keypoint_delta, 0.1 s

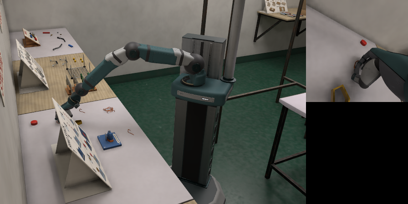R -495 921 1444, -1 100 -10, -100 0 4, 0, tips 18 39 105, 19 52 107, 7 43 68. Base. Camera 916, 1 47 88, 100 -2 0

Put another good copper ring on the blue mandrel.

R500495500501500500501500500t501512493i502489493m500500497 B500500500
